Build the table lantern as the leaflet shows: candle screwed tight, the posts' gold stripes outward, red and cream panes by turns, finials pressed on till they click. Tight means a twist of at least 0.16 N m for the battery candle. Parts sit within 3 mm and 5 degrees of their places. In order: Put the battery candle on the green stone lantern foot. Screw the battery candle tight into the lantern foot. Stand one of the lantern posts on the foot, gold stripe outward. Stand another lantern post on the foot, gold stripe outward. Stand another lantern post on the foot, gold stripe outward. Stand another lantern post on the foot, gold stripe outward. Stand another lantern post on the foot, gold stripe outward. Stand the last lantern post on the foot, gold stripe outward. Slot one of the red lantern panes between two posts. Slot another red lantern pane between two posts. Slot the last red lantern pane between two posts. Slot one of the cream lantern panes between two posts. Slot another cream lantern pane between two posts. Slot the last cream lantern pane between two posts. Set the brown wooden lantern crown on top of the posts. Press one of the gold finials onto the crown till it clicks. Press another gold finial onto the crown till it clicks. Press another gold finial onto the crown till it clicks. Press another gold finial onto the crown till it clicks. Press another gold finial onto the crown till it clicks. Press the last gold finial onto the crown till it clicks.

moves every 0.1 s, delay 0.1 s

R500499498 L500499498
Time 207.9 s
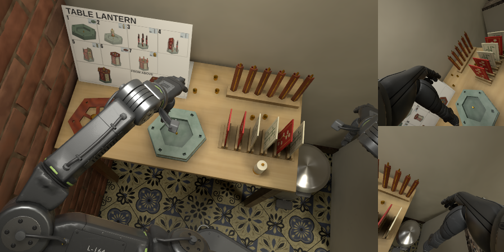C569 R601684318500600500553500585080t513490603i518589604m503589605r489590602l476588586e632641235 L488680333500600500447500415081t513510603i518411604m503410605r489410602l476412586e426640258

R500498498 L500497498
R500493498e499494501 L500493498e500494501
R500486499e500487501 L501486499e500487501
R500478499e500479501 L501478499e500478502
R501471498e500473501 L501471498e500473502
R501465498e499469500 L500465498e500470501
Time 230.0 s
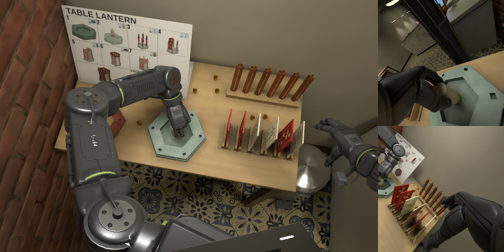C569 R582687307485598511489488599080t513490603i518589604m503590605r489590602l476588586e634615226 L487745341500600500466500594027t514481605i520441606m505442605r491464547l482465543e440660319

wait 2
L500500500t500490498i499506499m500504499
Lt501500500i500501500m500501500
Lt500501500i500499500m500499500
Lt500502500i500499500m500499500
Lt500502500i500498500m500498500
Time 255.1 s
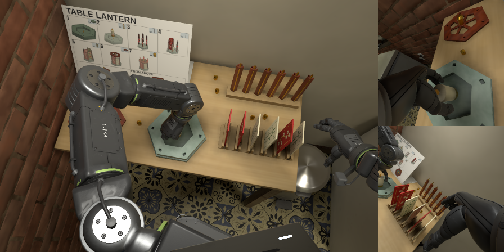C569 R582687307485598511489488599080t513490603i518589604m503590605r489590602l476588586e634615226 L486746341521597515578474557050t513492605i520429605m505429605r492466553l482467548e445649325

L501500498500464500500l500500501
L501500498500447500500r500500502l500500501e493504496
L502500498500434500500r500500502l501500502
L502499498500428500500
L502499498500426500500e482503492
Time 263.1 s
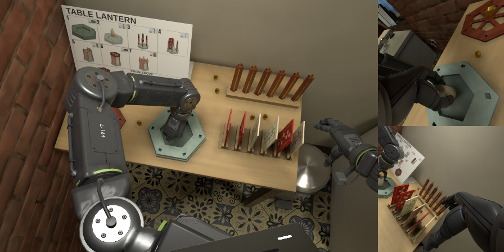C569 R582687307485598511489488599080t513490603i518589604m503590605r489590602l476588586e634615226 L486746341515597521555474579030t521481604i521440605m505437606r492464547l482465543e445650325

Lt493512500i499486499m500492499r500502506l501502505
Lt496505500i500493500m500498500l500500503
Li500499500r500500503l500500502
Lt499499500r500500502l500500501
Li500502500r500500502l500500501
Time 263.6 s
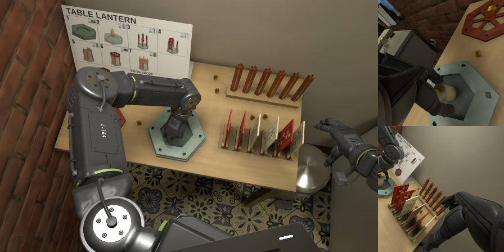C569 R582687307485598511489488599080t513490603i518589604m503590605r489590602l476588586e634615226 L486746341515597521555474579052t513493604i520428605m505428605r492466554l482467548e445650325

Lt499500500l500500501
Ll500500501
Lr500500501
hold
Ll501500501
Ll501501501
Lt500495500i500506500m501505500
hold
Lt500495500i500506500m500505500
Lt500496500i500505500m500506500
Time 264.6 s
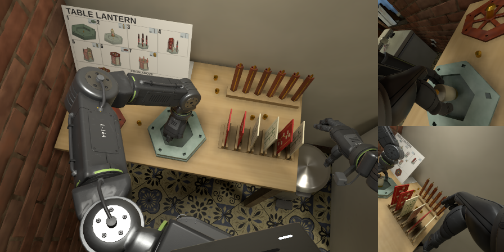C569 R582687307485598511489488599080t513490603i518589604m503590605r489590602l476588586e634615226 L486746341515597521555474580042t513489604i520434605m506433606r492466556l482468550e445650325

Lt500496500i500505500m500506500
Lt500496500i500504500m500506500
Lt500496500i500504500m500506500
Lt500496500i500499500m500500499
Lt500496500i500499500
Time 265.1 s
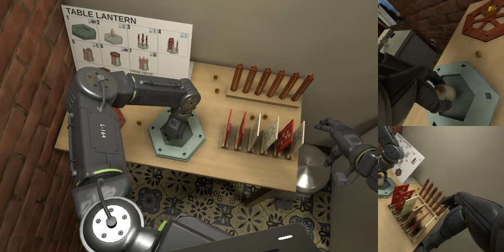C569 R582687307485598511489488599080t513490603i518589604m503590605r489590602l476588586e634615226 L486746340515597521555474580032t513484605i520439605m505439606r492466556l482468550e445650325

Li500502500m500504499
Lt501489498i499507499m500510498r500500498l500499499
Lt501480495i499512498m499514496l500500498
Lt502478493i499512497m499514495r500500497l501500498
Lt501480495i499510498m499513496l501500498
Lt501484496i499508498m500512497r500500498l501500498
Lr500500498l500500498
Lt501483495r500500498l500500498
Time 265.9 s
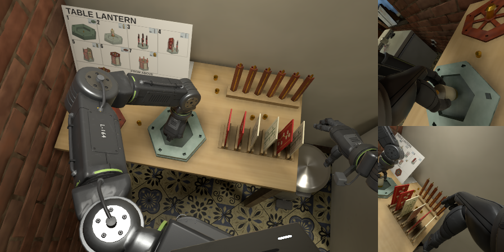C569 R582687307485598511489488599080t513490603i518589604m503590605r489590602l476588586e634615226 L486746340515597521555475580029t513482605i520441605m505440606r492466552l483467546e445650325

Lt502480494i499509498m500513496r500500498l500500498
Lt502478493i498511497m500514495r500500498
L500499500501506500500t502477493m500515495r500500498l500499498
L500499500501517500500r500499498
L499499500501528500500
L499499501500537500500
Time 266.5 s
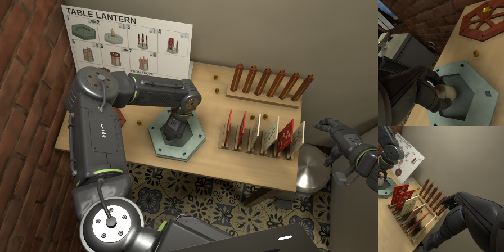C569 R582687307485598511489488599080t513490603i518589604m503590605r489590602l476588586e634615226 L486746340517597519565474572028t516481604i519440605m505440606r492466548l482466543e445649325

L499499501500534500500e506495503
L499499501501524500500t495477493i500512497m500514495r499499499l500499499
L499499501501513500500
Lt490478493
hold
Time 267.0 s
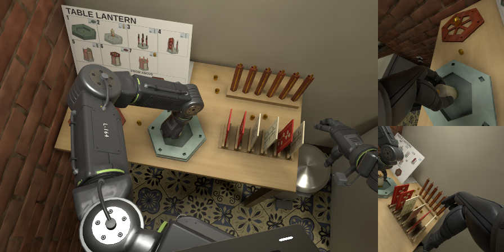C569 R582687307485598511489488599080t513490603i518589604m503590605r489590602l476588586e634615226 L486746340522597513583475550027t520480604i520441605m504441606r491465547l482465543e447648326

Lt489478493r500499499
hold
Lt495489497i499505499m501507498
Lt501500500i499500500m500501500r500501501
Lt501501500i500499500m500499500
Lt500501500i500499500m500498500
Lt499502500i500498500m500498500
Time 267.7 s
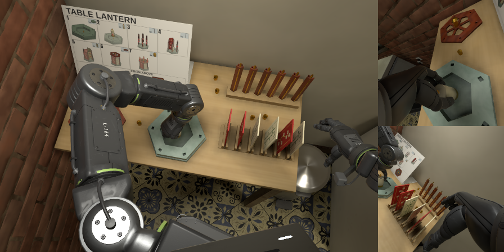C569 R582687307485598511489488599080t513490603i518589604m503590605r489590602l476588586e634615226 L486746341522597513583475549031t520482605i520439605m503439606r491465548l482465542e447648326

Lt499503500i500498500m500497500
Lt497508500i500491500m501491499r500500502l500502502
Lt496510500i500489500m501489499r500501505l500502504
Lt495508500i500492500m501493499l500501503
Lt496504500i500497500m501497500r500500502l501500505
Lm501500500r500500502
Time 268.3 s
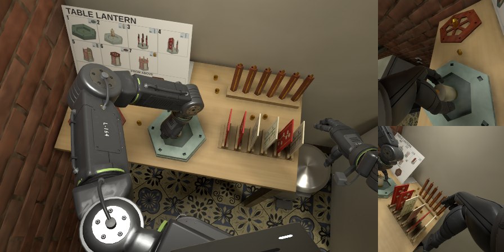C569 R582687307485598511489488599080t513490603i518589604m503590605r489590602l476588586e634615226 L486746341522597513583474549051t515492605i520428605m504428605r492466552l482467546e446648326

hold
Lt499500500r500500502
Lr500500502l500500501
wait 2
L500493499
L500486499
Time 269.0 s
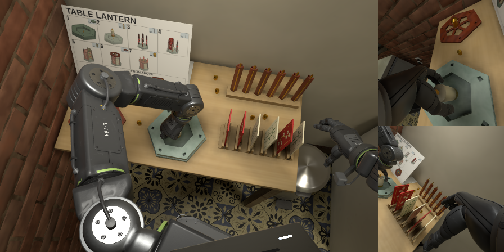C569 R582687307485598511489488599080t513490603i518589604m503590605r489590602l476588586e634615226 L486746341522597513583474549052t513493605i520428605m505428605r492466555l482467550e446648326

L500474499
L500465499500499500500t500498500i500503500m500503500
L502460501500493500500t500492500i500509500m500508500e493477502
L505461503499485501500t500499500i500502500m500503500e497474503
L509467506499472501500t500492500i500503500m500503500r500500499l500500499e506480505
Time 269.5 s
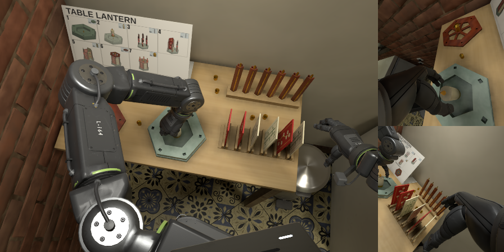C569 R582687307485598511489488599080t513490603i518589604m503590605r489590602l476588586e634615226 L487735341522597514582474551043t513489605i520434605m505433605r492466555l482467550e443641326

L514473509498460502500t500499500i500502500m500502500r500500501l500501500e510484505
L518479512497450502500t500496500i500505500m500505500e516489506
L520483514496445502500t500496500i500505500m500505500r500500501l500500501e515495505
L521484515496442501500t500498500i500501500m500501500e512499504
L521485515496440501500t500489498i499505499m500504499r500500498l500499499e507502502
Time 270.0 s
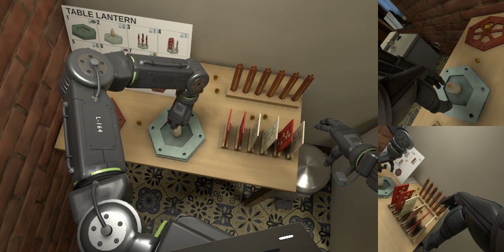C569 R582687307485598511489488599080t513490603i518589604m503590605r489590602l476588586e634615226 L492726345510598520541478588034t513484605i520438605m505438605r492466556l482468550e447636328

L521485515496440500500t500498500i500501500m500502500r500500499l501500500e502501500
L520486515496440500500t500494499i500504500m500504500l500500499
L520487515496440499500t500503501i500499501m500500501r500500501l500500501
L520487516497439499500i500499500m500499500
L520486516497439498500
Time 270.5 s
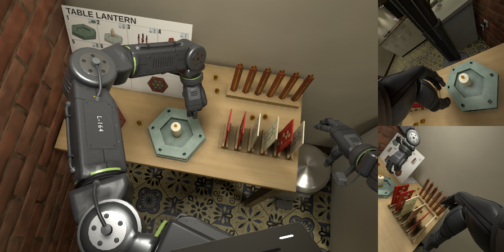C569 R582687307485598511489488599080t513490603i518589604m503590605r489590602l476588586e634615226 L500721351494599516465483592027t513480604i520440606m505440605r492466555l482467550e446637328

L519486516498439497500
L518486516498439496500e483495495
L518487516499439496500e484489495
L519486516499440496500e489484497
L519487516500440496500
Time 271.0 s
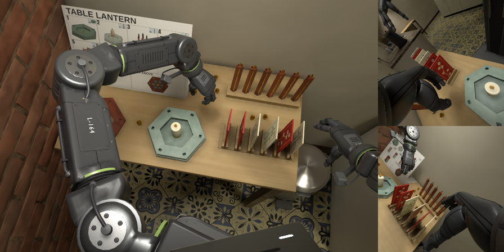C569 R582687307485598511489488599080t513490603i518589604m503590605r489590602l476588586e634615226 L507716357488599504408487538030t513482605i520439605m505439605r492466556l482467551e440634326

L521486517501440495500e498480500
L523486518501440495500e504482502
L527485519502441495500e510489504
Re500501501 L529485520502442496500e515499505
L532484521503441496500
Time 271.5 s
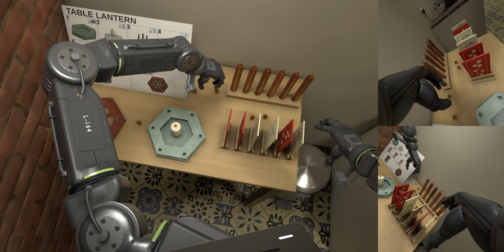C569 R582687307485598511489488599080t513490603i518589604m503590605r489590602l476588586e634615226 L515711364491600495409490460030t513482605i520439605m505439605r492466556l482467551e442628327

L532484523504440497500
L533483525506439497500
L533484526506439498500e552506511
L533484525507439499500e562504509
L532485524506440500500e571501506
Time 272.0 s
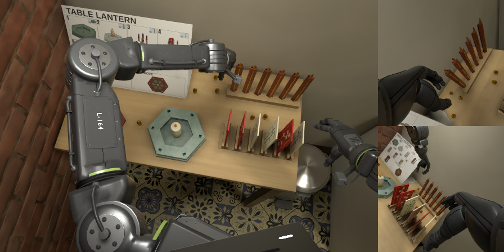C569 R582687307485598511489488599080t513490603i518589604m503590605r489590602l476588586e635615226 L528706374498600494464494407030t513482605i520439605m505439605r492466556l482467551e456630330

L530489521506445501500e573503501
L526493517505453501500
L519499511504465501500
L512503506503477501500e542508495
L506504503502487501500
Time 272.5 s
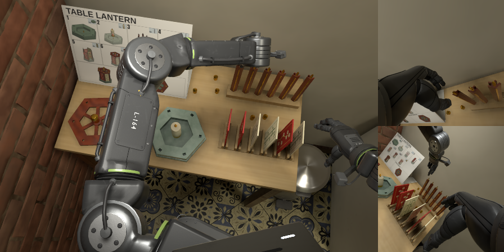C569 R582687307485598511489488599080t513490603i518589604m503590605r489590602l476588586e635615226 L538703381501600499528498404030t513482605i520439605m505439605r492466556l482467551e479633330

L502502501
hold
hold
hold
hold
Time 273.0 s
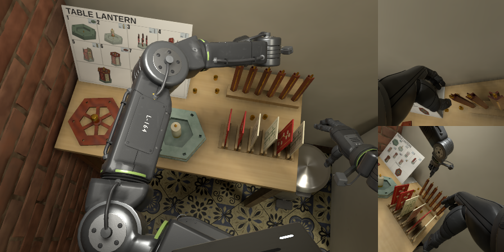C569 R582687307485598511489488599080t513490603i518589604m503590605r489590602l476588586e634615226 L540704382500600500536500407030t513482605i520439605m505439605r492466556l482467551e483633329

hold
L498500499
hold
L497500500
hold
hold
L499499499
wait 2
L499504499
L498511500
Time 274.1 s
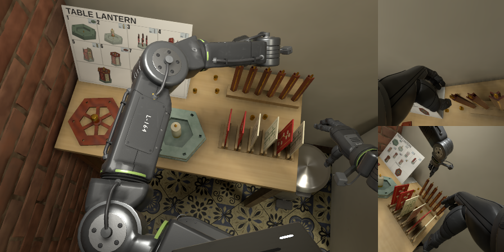C569 R582687307485598511489488599080t513490603i518589604m503590605r489590602l476588586e634615226 L539704382500600500536500407030t513482605i520439605m505439605r492466556l482467551e482633329

L498521500
L498529500
L499533500
L499533500
L499526499
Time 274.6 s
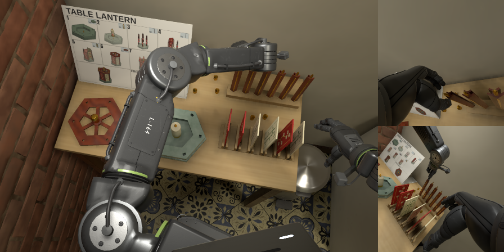C569 R582687307485598511489488599080t513490603i518589604m503590605r489590602l476588586e634615226 L539713383500600500536500407030t513482605i520439605m505439605r492466556l482467551e485640328

L499519498
hold
L499505499
hold
Lt500496499i500502500m500502500
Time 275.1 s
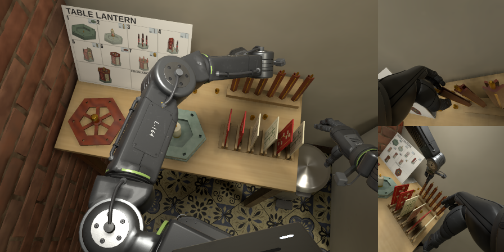C569 R582687307485598511489488599080t513490603i518589604m503590605r489590602l476588586e634615226 L539719383500600500536500407030t513482605i520439605m505439605r492466556l482467551e486643327

Lt500493499i500505500m500505500
Lt500494500
Li500505500m500505500
Lt500497500i500505500m500505500
Lt500496500i500505500m500505500
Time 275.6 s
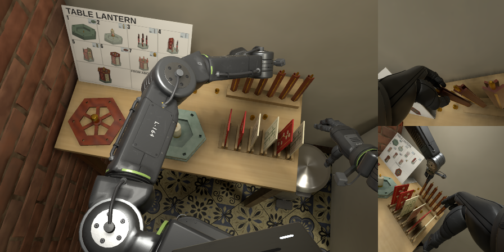C569 R582687307485598511489488599080t513490603i518589604m503590605r489590602l476588586e634615226 L539720383500600500535500407018t513475605i520445605m505445605r492466556l482467551e486643327

Lt500495500i500505500m500505500
Li500505500m500505500
Lt500501500i500505500m500500499
Li500505500m500499499
hold
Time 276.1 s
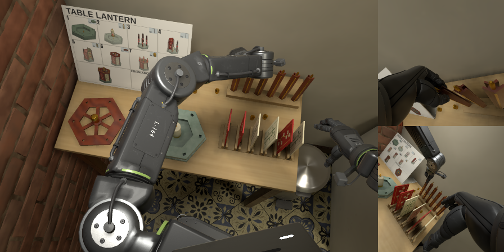C569 R582687307485598511489488599080t513490603i518589604m503590605r489590602l476588586e634615226 L539720383500600500536500407011t513474605i520452606m505449605r492466556l482467551e486643327

L499497499t500493499i500501500m500503500r500500499l500500499
L499495499i500500499r500500498l500500498e502494499
L498491499e502493501
L498487499t500495499i499501499r500500498l501500498
L498485499i499502499
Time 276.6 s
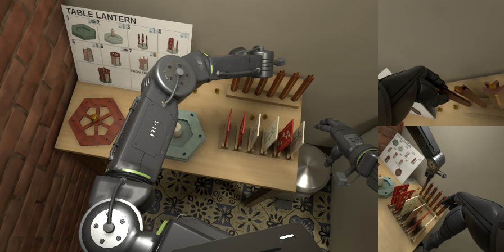C569 R582687307485598511489488599080t513490603i518589604m503590605r489590602l476588586e635615226 L539718383500600500535500406009t513472605i521452605m505449606r492466554l482467549e486641327

L499484499
L500486499
L499489499
hold
L499495499
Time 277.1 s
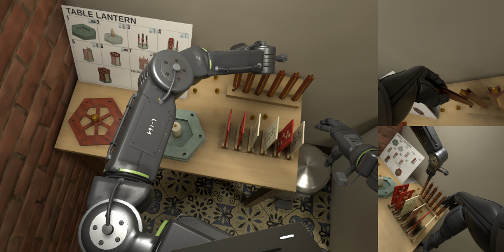C569 R582687307485598511489488599080t513490603i518589604m503590605r489590602l476588586e635615226 L539713383500600500536500407009t513472605i520452605m505449606r492466553l482467548e485638328

hold
hold
hold
hold
L490499494500506500500
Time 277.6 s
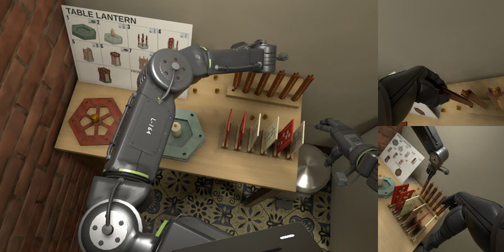C569 R582687307485598511489488599080t513490603i518589604m503590605r489590602l476588586e635615226 L539713383500600500536500407009t513472605i520452605m505449606r492466553l482467548e485638328

L479498489500512500500
L462497482500523500500
L448495474500532500500e421479505
L436494468499540500500e406477498
L429494462499545500500
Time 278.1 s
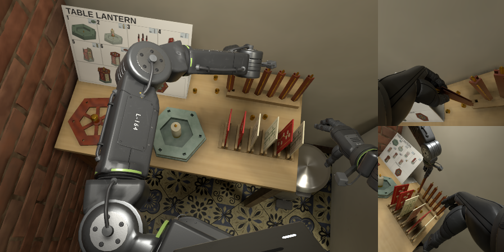C569 R582687307485598511489488599080t513490603i518589604m503590605r489590602l476588586e635615226 L528712378500600501512501401009t513472605i520452605m505449606r492466553l482467548e463632331

L426495459498548499500e392490474
L425495457498549499500e392498461
L424494457498549499500e397504449
L425493458499549499500e407507440
L428493461500547499500e421507437
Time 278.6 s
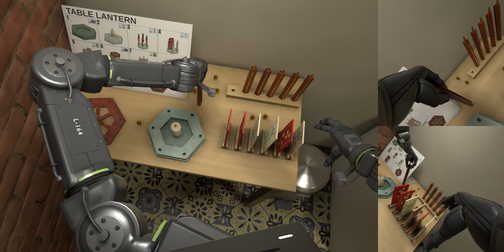C569 R582687307485598511489488599080t513490603i518589604m503590605r489590602l476588586e635615226 L500710364499600499452499413009t513472605i520452605m505449606r492466553l482467548e422630317

L432493464500545499500
L436494467501542499500t501496499i500501500
L440497469501540499500
L450501474501534498500
L462505480500526498500
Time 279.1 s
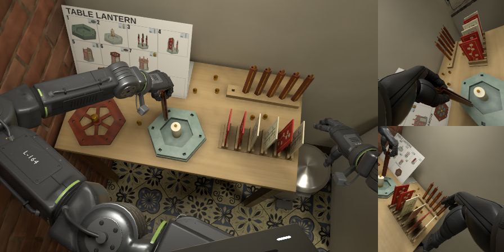C569 R582687307485598511489488599080t513490603i518589604m503590605r489590602l476588586e634615226 L474708351498600500412498453010t514472605i520451606m505449606r492466553l482467548e402633295

L476508486500517498500
L487510492
L495508496
L498505498
hold
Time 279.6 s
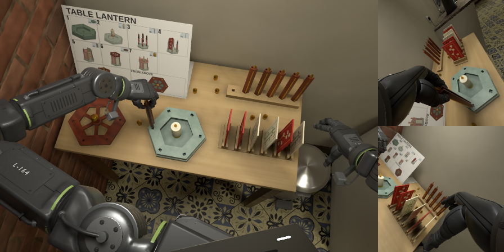C569 R582687307485598510489488599080t513490603i518589604m503590605r489590602l476588586e634615226 L466712347501600500404501470010t514472605i520451606m505449606r492466553l482467548e400633292

hold
hold
hold
hold
hold
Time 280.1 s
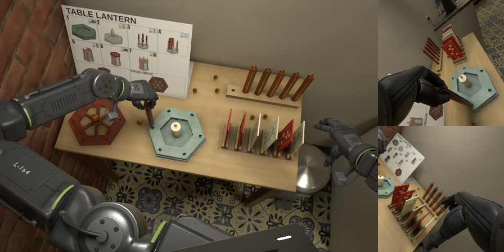C569 R582687307485598511489488599080t513490603i518589604m503590605r489590602l476588586e634615226 L466712347500600500404500471010t514472605i520451606m505449606r492466553l482467548e400633292

L502499498
hold
L502499498500501500500
hold
hold
hold
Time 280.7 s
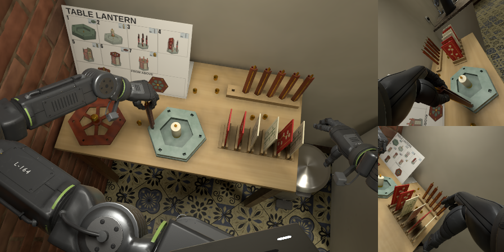C569 R582687307485598511489488599080t513490603i518589604m503590605r489590602l476588586e634615226 L466712347500600500404500471010t514472605i520451606m505449606r492466553l482467548e400633293

hold
L501499498500499500500
hold
L502500497
L502500496
hold
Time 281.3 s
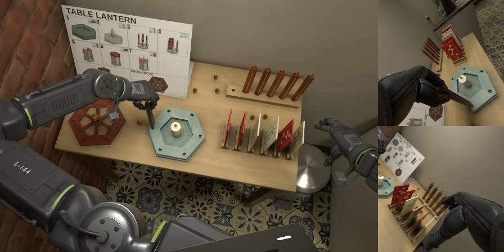C569 R582687307485598511489488599080t513490603i518589604m503590605r489590602l476588586e634615226 L467712346500600500404500471010t514472605i520451606m505449606r492466553l482467548e400633293

hold
hold
Lt499496498
hold
hold
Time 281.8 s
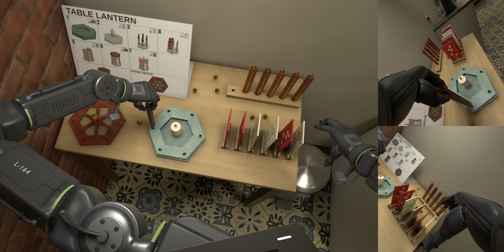C569 R582687307485598511489488599080t513490603i518589604m503590605r489590602l476588586e634615226 L467712346500600500404500471010t513472605i520451606m505449606r492466553l482467548e400633293

L502499500500499500500
L502500500
L502500500
hold
L501500499
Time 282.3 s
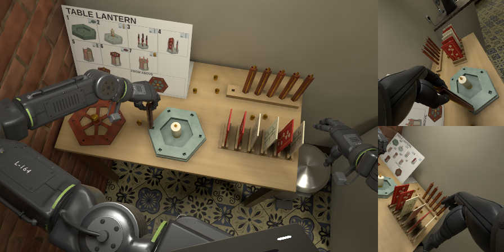C569 R582687307485598511489488599080t513490603i518589604m503590605r489590602l476588586e634615226 L467713346500600499405500470010t513473604i520451606m505449606r492466553l482467548e400633293

L501501499
L500502499
L500503499
L500504498
L500506498
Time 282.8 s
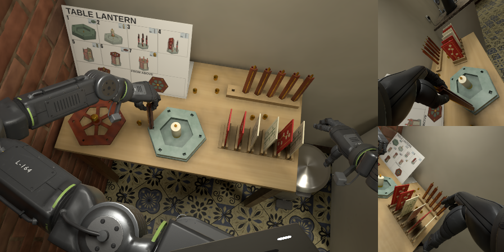C569 R582687307485598511489488599080t513490603i518589604m503590605r489590602l476588586e634615226 L467713346500600500405500470009t513472604i520451606m505449606r492466553l482467548e401633294

L499508497
L498508496
L497508496
L498507497
hold
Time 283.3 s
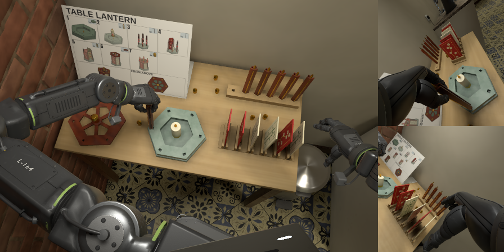C569 R582687307485598511489488599080t513490603i518589604m503590605r489590602l476588586e634615226 L467717345501600500405500470009t512472604i520451606m505449606r492466553l482467548e401634294

L499502498
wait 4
L500499499
L500498499
L501497499
hold
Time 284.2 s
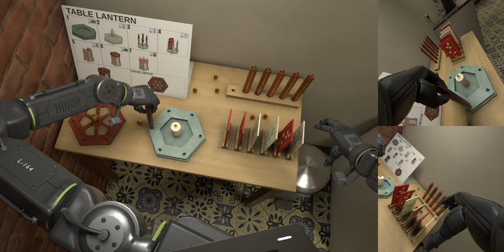C569 R582687307485598511489488599080t513490603i518589604m503590605r489590602l476588586e634615226 L466717345500600500405500470009t512472604i520451606m505449606r492466553l482467548e401634294

L501497499
hold
hold
Lt501496500i499503499
hold
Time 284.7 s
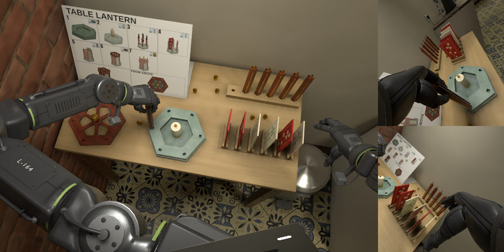C569 R582687307485598511489488599080t513490603i518589604m503590605r489590602l476588586e634615226 L466716345500600500405500470010t512472604i520451606m505449606r492466553l482467548e401634294

hold
hold
L499499499
L498499499500501500500
L497498499
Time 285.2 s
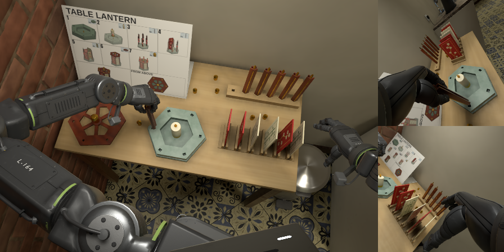C569 R582687307485598511489488599080t513490603i518589604m503590605r489590602l476588586e634615226 L466716345500600500405500470010t513473605i520452606m505449606r492466553l482467548e401634294

L497498499500502500500
hold
hold
L499499499
hold
hold
